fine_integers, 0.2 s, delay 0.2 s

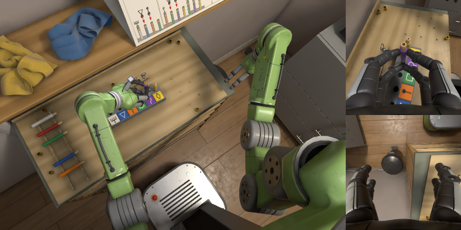R 389 -471 75, 0 0 -100, 0 100 0, 126, tips 18 -74 147, 18 74 147, -18 74 147, -18 -74 147. L 539 -74 112, 12 -71 -69, -98 -18 0, 9, tips 18 12 146, 18 -13 146, -18 -6 146, -18 5 146. Base. Camera 251 58 894, 18 -21 -96, -56 -83 8
38887,-47096,7507,-4,-31401,-15,12610,1842,-7384,14667,1842,7366,14673,-1842,7366,14673,-1842,-7366,14673,53864,-7413,11189,19210,-16045,8133,883,1842,1206,14643,1842,-1277,14640,-1842,-596,14559,-1842,541,14566,0,0,0

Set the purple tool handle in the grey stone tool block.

38873,-47093,7509,-2,-31405,-2,12610,1842,-7381,14669,1842,7362,14675,-1842,7362,14675,-1842,-7362,14675,53782,-7201,10454,19192,-16083,8222,0,1842,305,14333,1842,44,14130,-1842,514,14034,-1842,-576,14044,-15,-19,-2
